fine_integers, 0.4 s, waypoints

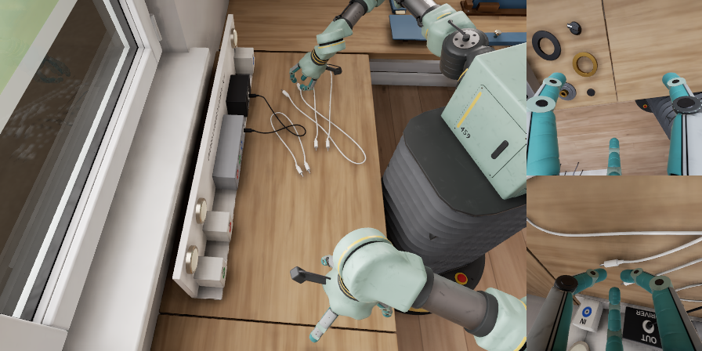R 348 -545 760, 24 -34 -91, 80 60 -1, 24, tips 0 -21 148, 16 10 146, -17 11 147. L 561 242 991, 0 0 -100, 0 -100 0, 142, tips 0 82 147, 71 -41 147, -71 -41 147. Base. Camera 716 337 1690, -11 -50 -86, -96 29 -4
34786,-54505,75992,12228,24624,-2812,2428,0,-2113,14756,1624,955,14568,-1741,1075,14683,56106,24172,99106,-31404,-7,28,14210,0,8201,14657,7109,-4105,14653,-7109,-4106,14653,0,0,0

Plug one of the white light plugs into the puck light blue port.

34582,-54546,77175,13182,24486,-3222,2594,0,-2084,14624,1752,1017,14603,-1780,1091,14684,56089,24178,99112,-31415,-7,31,14210,0,8202,14656,7109,-4105,14653,-7109,-4106,14653,15,-8,0
